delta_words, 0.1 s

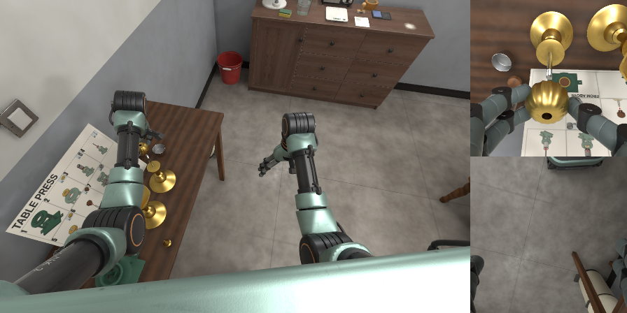R 165 675 376, 0 100 0, -100 0 -10, 126, tips 0 -75 146, 12 74 147, -12 74 147. L -331 635 442, -25 96 9, -26 2 -96, 32, tips 0 25 145, 12 -25 147, -12 -23 146. Base. Camera 1693, 0 84 54, 100 0 0

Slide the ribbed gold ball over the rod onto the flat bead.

R right 0 L down 3 tipaway 0 close 15t500475489i500523492m500520493 B500500500
